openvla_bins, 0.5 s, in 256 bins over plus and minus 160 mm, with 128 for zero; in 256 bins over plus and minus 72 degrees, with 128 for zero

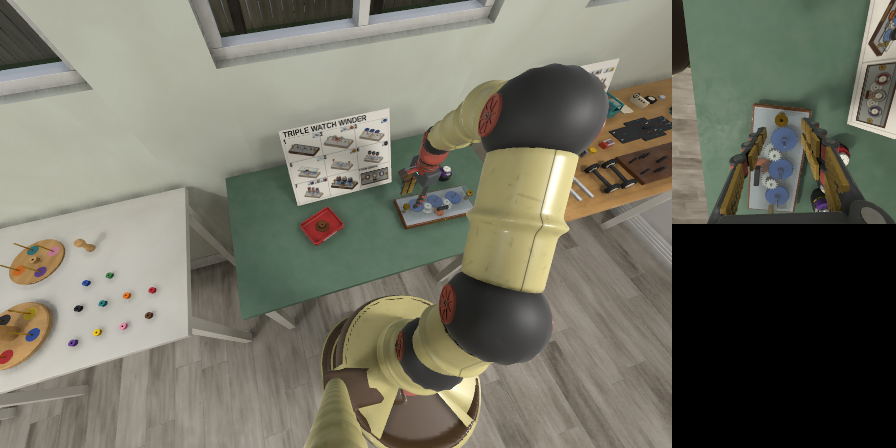R 279 -100 923, 0 47 88, -39 -82 43, 56. Base. Camera 886, 0 -47 -88

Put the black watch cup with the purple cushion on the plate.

178 86 150 128 130 133 155 128 128 128
